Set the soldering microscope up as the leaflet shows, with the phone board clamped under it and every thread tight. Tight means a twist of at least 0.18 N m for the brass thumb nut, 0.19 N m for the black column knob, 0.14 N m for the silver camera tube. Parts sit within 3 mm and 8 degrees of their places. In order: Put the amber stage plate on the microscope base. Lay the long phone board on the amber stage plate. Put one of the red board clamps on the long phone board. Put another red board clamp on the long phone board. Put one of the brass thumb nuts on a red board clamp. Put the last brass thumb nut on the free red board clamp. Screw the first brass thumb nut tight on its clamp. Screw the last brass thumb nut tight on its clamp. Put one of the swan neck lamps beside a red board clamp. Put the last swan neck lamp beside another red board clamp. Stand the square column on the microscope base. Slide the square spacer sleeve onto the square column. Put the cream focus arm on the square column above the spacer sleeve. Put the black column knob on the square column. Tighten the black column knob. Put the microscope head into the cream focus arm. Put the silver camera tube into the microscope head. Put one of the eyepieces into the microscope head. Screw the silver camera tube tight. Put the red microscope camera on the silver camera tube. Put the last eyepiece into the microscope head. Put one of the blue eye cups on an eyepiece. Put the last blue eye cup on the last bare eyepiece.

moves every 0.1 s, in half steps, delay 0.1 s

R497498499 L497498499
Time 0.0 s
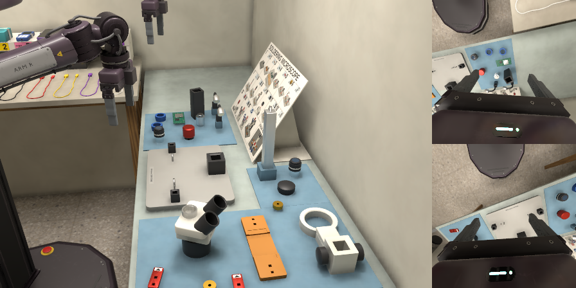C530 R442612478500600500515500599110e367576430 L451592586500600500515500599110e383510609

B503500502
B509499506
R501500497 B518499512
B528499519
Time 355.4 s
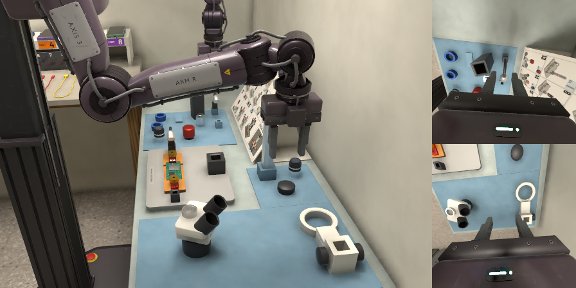C530 R539611424500600500599500512050e450574421 L501634596500600500599500515034e437528603

L497548502
L496552498
L499554498
L498554497
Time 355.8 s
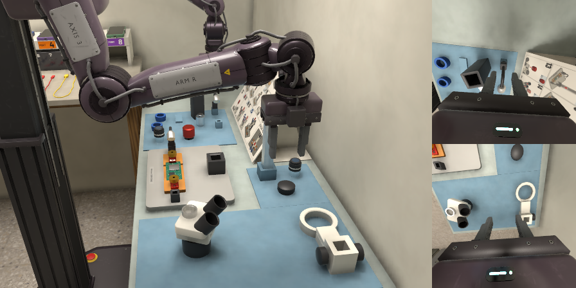C530 R539611424500600500599500512050e450574421 L501646597500600500599500515034e440534600

L497550495
L498542497
L499534498
L501522497
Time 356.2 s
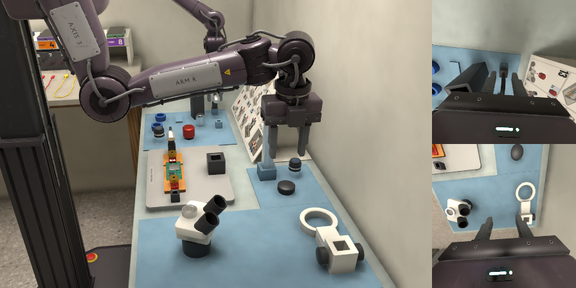C530 R539611424500600500599500512050e450574421 L501656597500600500599500515034e443539596

L498512497
L499504498
L499500498
hold
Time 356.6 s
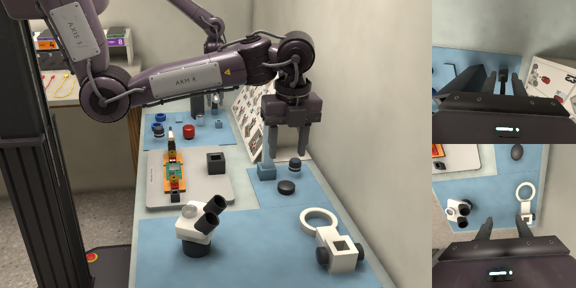C530 R539611424500600500599500512050e450574421 L501658596500600500599500515034e444540594

hold
hold
hold
L498496497
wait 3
L496498498500500500503
L494498499500500500494
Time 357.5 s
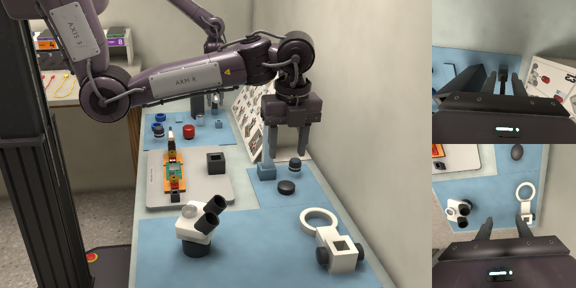C530 R539611424500600500599500512050e450574421 L501658596500600500599500515034e444540595

hold
hold
L497496499500500500474
hold
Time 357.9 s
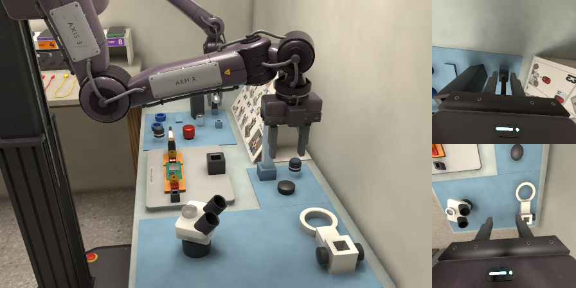C530 R539611424500600500599500512050e450574421 L501658596500600500599500515020e443540595

hold
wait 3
L497494499
L496490498
L496484498
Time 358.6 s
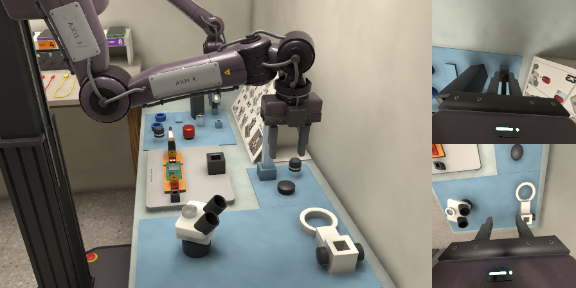C530 R539611424500600500599500512050e450574421 L501657596500600500599500515019e443540595

L496478498
L496474498
L496470498
L498462497
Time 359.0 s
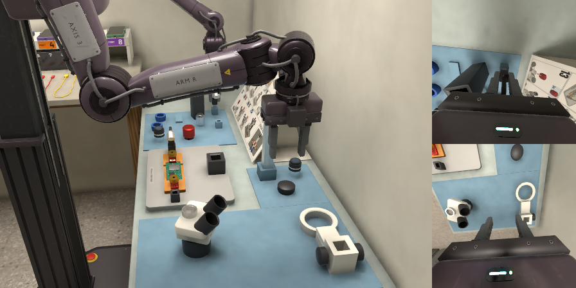C530 R539611424500600500599500512050e450574421 L500652596501600500599499515019e441537598

L498452494
L502430489
L501414487
L499412484500502500500
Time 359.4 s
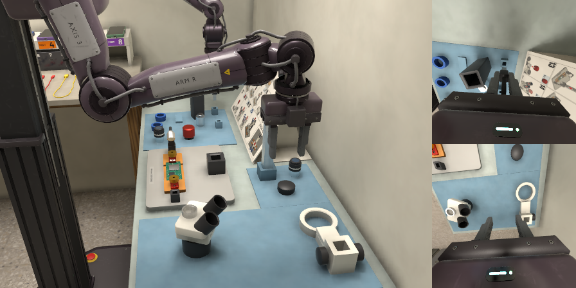C530 R539611424500600500599500512050e450574421 L501636595501600500599499515019e437530602

L496424476500506500500
L492452467500518500500
L490476456500530500500
L489490452500536500500
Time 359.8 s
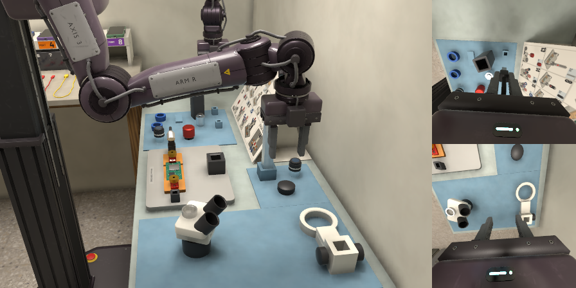C530 R539611424500600500599500512050e450574421 L499627587501600500600499498019e434525605

L490496449500536500500e511498498
L487498448500536500500
L487496448500536500500
L487498448500534500500
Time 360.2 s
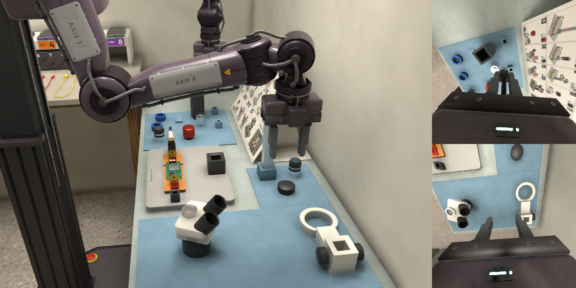C530 R539611424500600500599500512050e450574421 L497626576501600500596499471019e435525605

L487498448500534500500
L487496448500536500500
L488496450500536500500
L488498450500536500500
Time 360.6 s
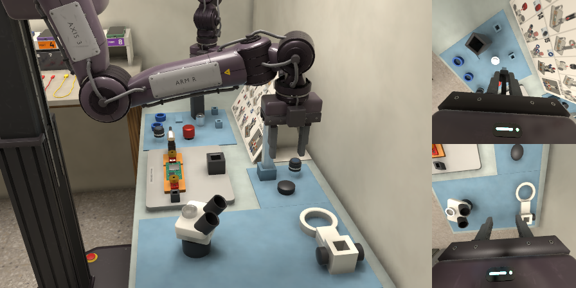C530 R539611424500600500599500512050e450574421 L495626566501600500586499448019e438527603

L488498450500534500500
L488498450500534500500
L487498448500536500500
L487498448500536500500
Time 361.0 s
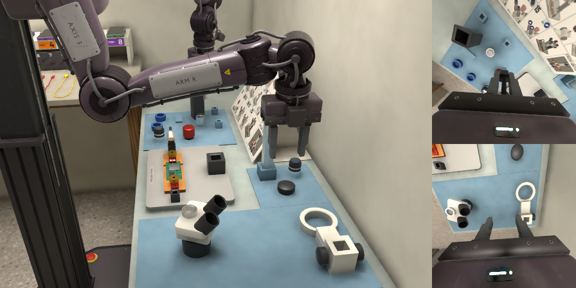C530 R539611424500600500599500512050e450574421 L492626554501600500566500425019e441529601

L487498448500534500500
L490496449500534500500
L491496451500536500500
L489498452500536500500
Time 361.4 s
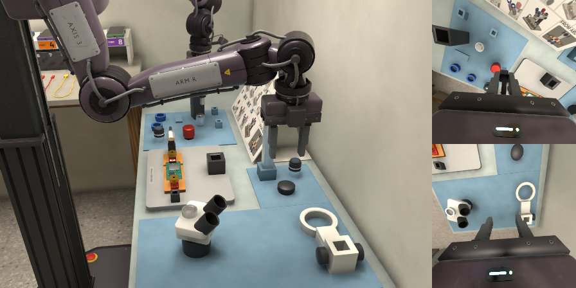C530 R539611424500600500599500512050e450574421 L490626544501600500546500411019e445532598

L488498450500534500500
L490498449500534500500
L489498447500536500500
L489500445500536500500e538510470
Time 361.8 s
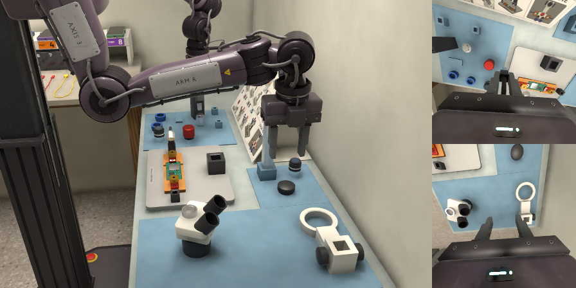C530 R539611424500600500599500512050e450574421 L488626533501600500520500402019e451536593

L489502445500536500500e545502467
L488504443500534500500e547500466
L487506441500534500500
L487508441500536500500e539508457
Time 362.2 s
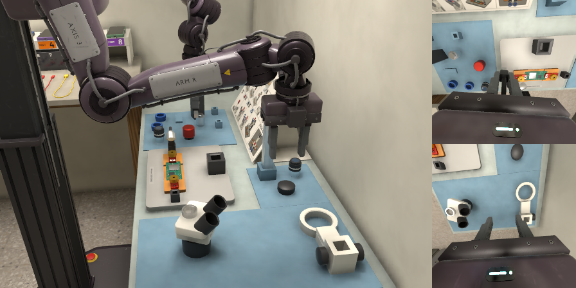C530 R539611424500600500599500512050e450575421 L486628519500600500489500401019e460537586

L487506441500536500500e545498456
L488506443500534500500
L489506445500534500500
L489506445500536500500
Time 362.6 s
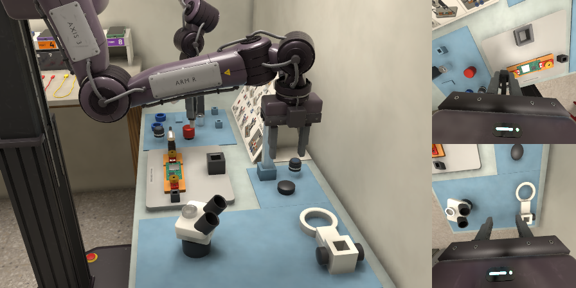C530 R539611424500600500599500512050e450574421 L484629506500600500462500407019e469538576

L488506443500536500500
L488506443500534500500
L488506443500534500500
L490506442500536500500
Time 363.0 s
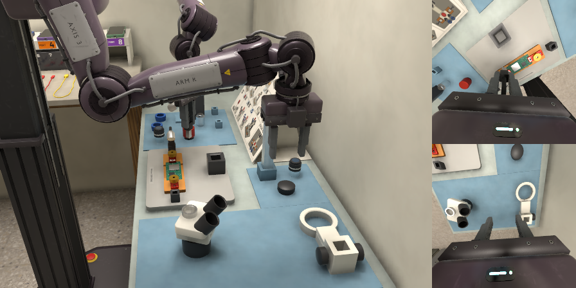C530 R539611424500600500599500512050e450574421 L482631495500600500441500419019e474541564

L491506443500536500500
L489506445500534500500
L488506443499534498500
L489506440499536498500
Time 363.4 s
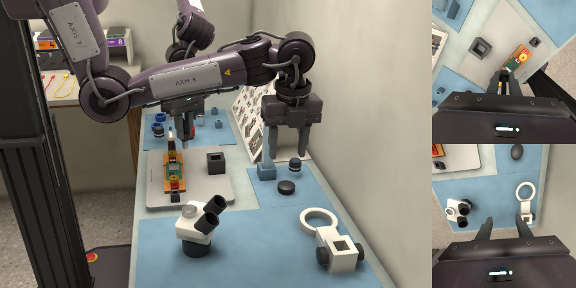C530 R539611423500600500599500512050e450574421 L480633480501600500419501441019e478542552

L490506442500536500500
L488504443500534500500
L485506445500534500500
L486508447500536500500
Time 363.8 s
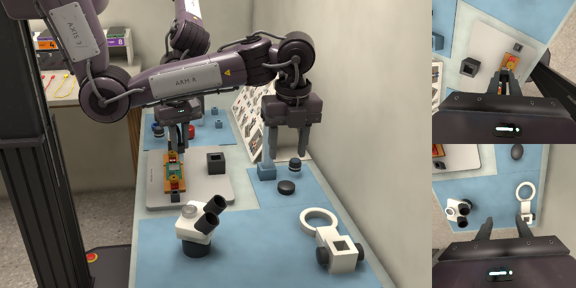C530 R539611423500600500599500512050e450574421 L477635468500600501407501462019e480542538

L490508449498534501500
L490512456498530501500
L493520464499524498500
L493528476499514498500
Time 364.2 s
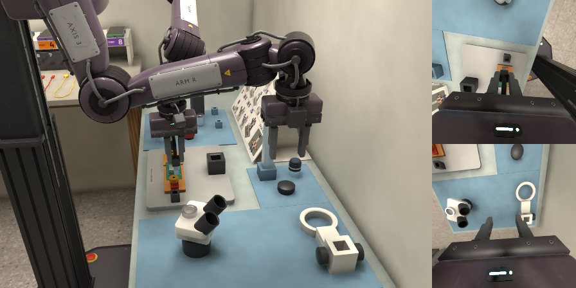C530 R539611423500600500599500512050e450574421 L476638458500600500401500485019e479542527

L494534484e484518480
L496532493500500500500
L495526496
L499518498
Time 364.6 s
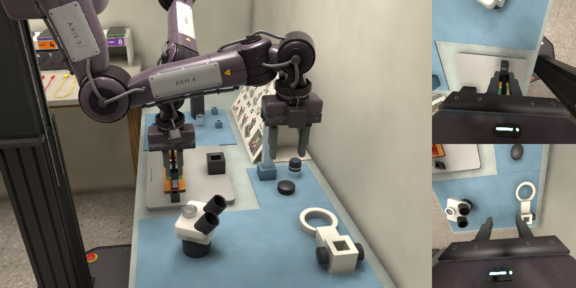C530 R539611423500600500599500512050e450574421 L475645455500600500401500487019e476546523

L499512498
hold
hold
hold
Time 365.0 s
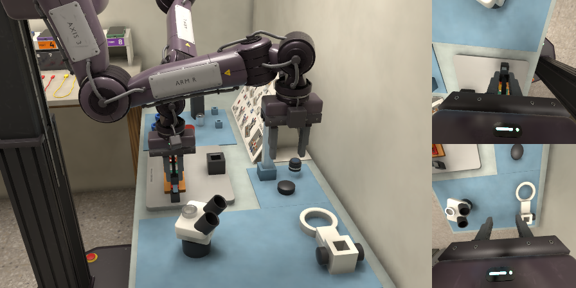C530 R539611423500600501599500512050e450574421 L475647455500600500401500486019e476546522

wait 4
L498500504
L499500506
hold
hold
hold
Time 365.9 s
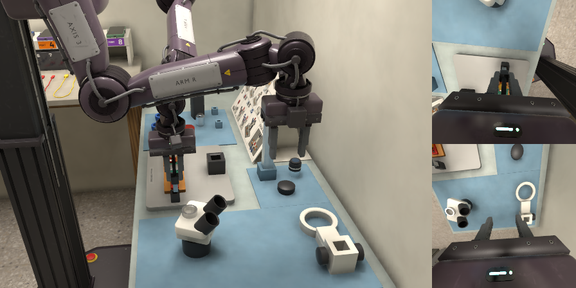C530 R539611423500600501599500512050e450574421 L475647456500600500401500487019e476546523

L497500502
hold
L494500502
L494500502
L497502502
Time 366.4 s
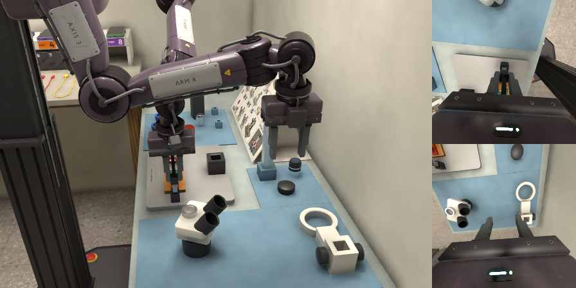C530 R539611423500600501599500512050e450574421 L475648456500600500401500487019e475546523

L498504501
L497504502
L497504502
L498506501
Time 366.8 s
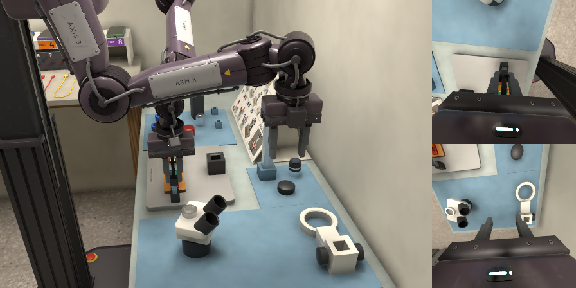C530 R539611423500600501599500512050e450574421 L475649456500600500401500486019e475547523

L499508503
L498508504
L497508502
L497510502
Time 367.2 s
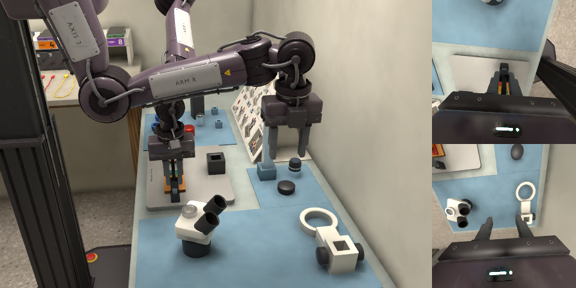C530 R539611423500600501599500512050e450574421 L475651455500600500401500486019e474547522

L499510503
L499510503
L499508503
L497506502
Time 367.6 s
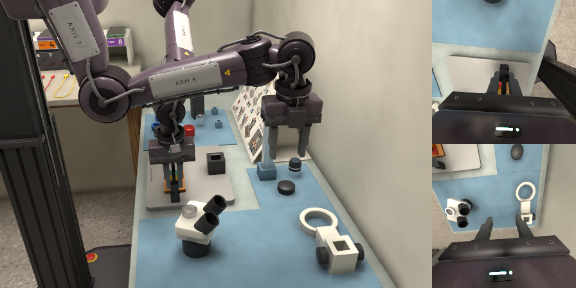C530 R539611423500600501599500512050e450574421 L475654455500600500401500487019e474548521

L498506504
L499506503
L498506504
L498506504
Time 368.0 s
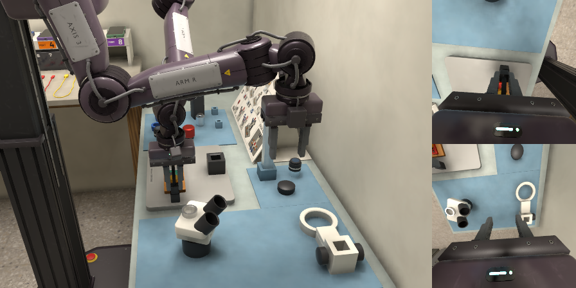C530 R539611423500600500599500512050e450574421 L475655455500600500401500486019e473549521

L497498502
hold
hold
hold
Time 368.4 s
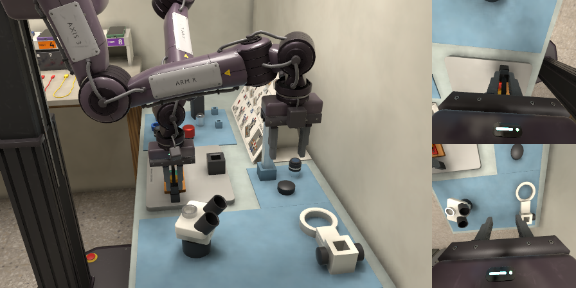C530 R539611423500600501599500512050e450574421 L475655455500600500401500486019e473549521

hold
hold
L498498504500500500517
hold
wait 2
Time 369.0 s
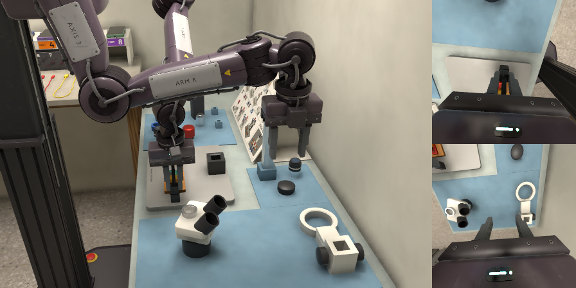C530 R539611423500600501599500512050e450574421 L475655456500600500401500486030e473549521

hold
hold
hold
hold
L497490499
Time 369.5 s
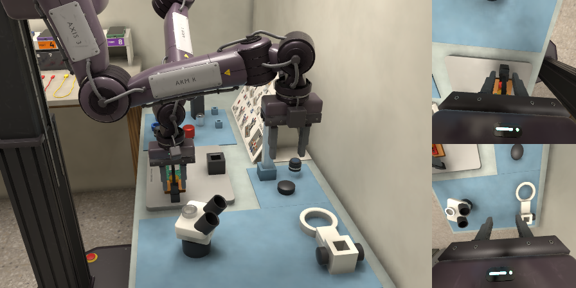C530 R539611423500600500599500512050e450574421 L475655456500600500401500486036e473549521

L497478499
L498464501
L498454501
L497444502
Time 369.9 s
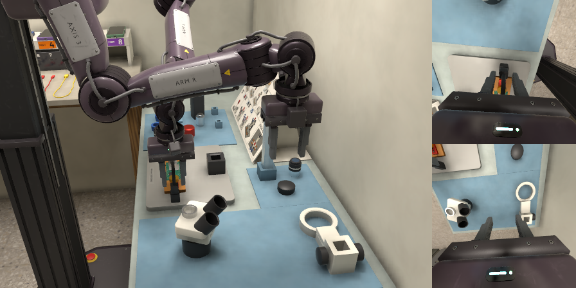C530 R539611423500600501599500512050e450574421 L475649456500600500401500486036e476546523

L496438501
L498436501
L503436501502500499514
L514440507
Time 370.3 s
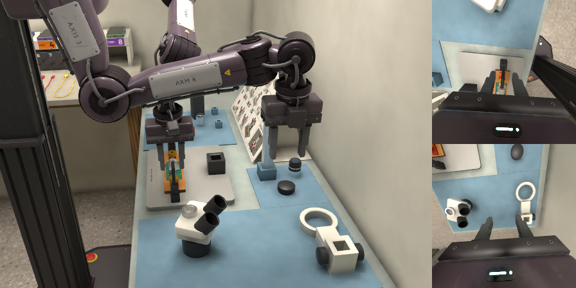C530 R539611423500600501599500512050e450574421 L475635455500600500401500486036e479541525

L531444518e531450513
L553446532e542422520
L567448542e539412527
L572448543499500503500e528426532
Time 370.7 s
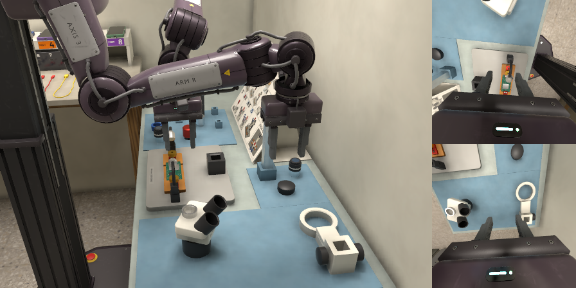C530 R539611423500600501599500512050e450574421 L486621461501600500401501486050e487526530

L571448541e522430529
L572448539
L572448536
L573454540
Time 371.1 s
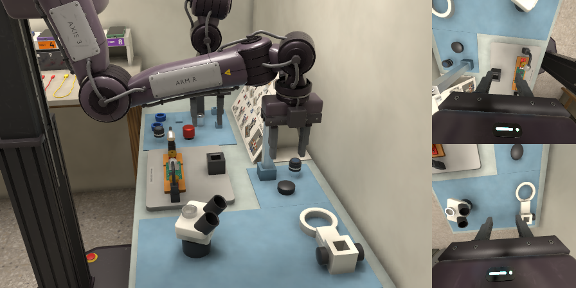C530 R539611423500600501599500512050e450574421 L503610470500600500401500486050e491514537

L575462544
L579474543e504462509
L583484545e503460498
Re506498501 L585488544
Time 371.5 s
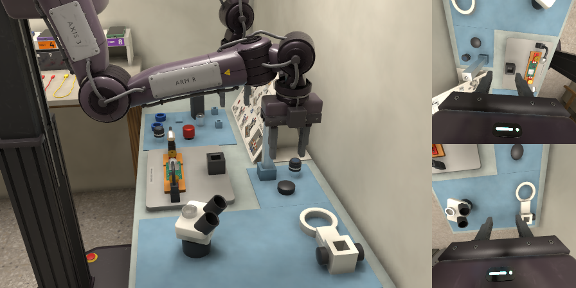C530 R539611423500600500599500512050e450573421 L521604479499600500401499486050e491505540

L582494544
L571502537
L559508530
L532524519
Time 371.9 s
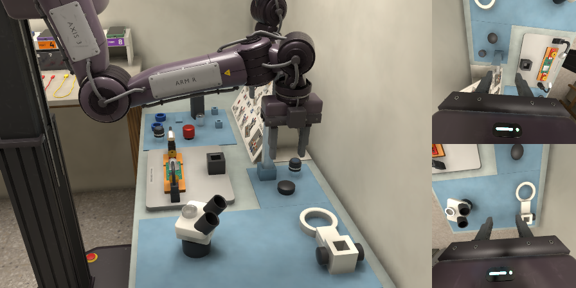C530 R539611423500600501599500512050e450574421 L536604487499600500401499486050e492505537

L511538509
L499544503
L496544501
L497544502
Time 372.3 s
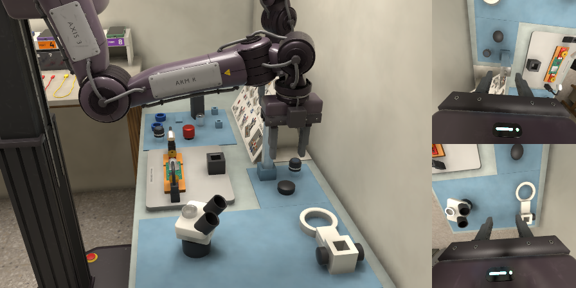C530 R539611423500600501599500512050e450574421 L540614488499600500401499486050e491511534

L495544503
L497538502
L497528502
L497518502
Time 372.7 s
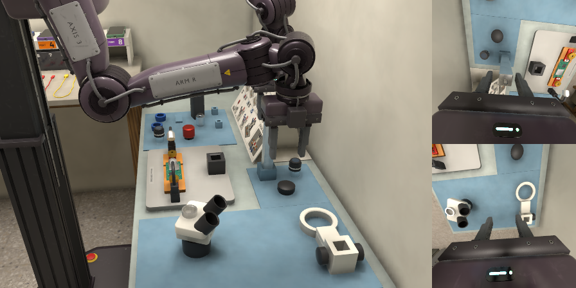C530 R539611423500600500599500512050e450574421 L539623488499600500401499486050e490517531

L497512502
hold
hold
hold
